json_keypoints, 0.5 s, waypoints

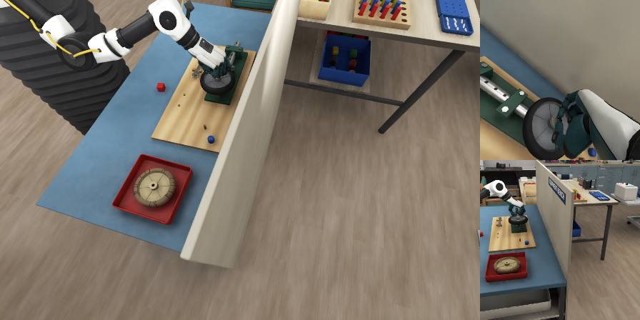R 554 -449 111, 0 1 -100, 88 -48 0, 1, tips 18 36 106, 21 59 109, 7 44 66, -10 41 59, -21 40 53. Base. Camera 465 -1047 647, 12 44 -89, 96 -29 -2
{"arm": {"points": [553.3, -450.6, 231.1, 544.4, -444.2, 111.2, 562.7, -454.3, 111.1], "thumb": [18.1, 35.6, 105.7], "index": [21.2, 59.2, 108.7], "middle": [6.7, 43.9, 65.9], "ring": [-9.5, 40.6, 58.9], "little": [-21.2, 39.9, 53.2]}, "base": [0.0, 0.0, 0.000]}

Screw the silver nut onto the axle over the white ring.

{"arm": {"points": [551.4, -445.9, 230.2, 552.6, -435.0, 110.2, 550.9, -455.4, 110.1], "thumb": [18.1, 45.5, 100.5], "index": [20.5, 48.0, 101.3], "middle": [6.7, 44.9, 62.4], "ring": [-9.5, 40.6, 57.5], "little": [-21.5, 41.8, 50.6]}, "base": [0.3, 0.5, 0.000]}
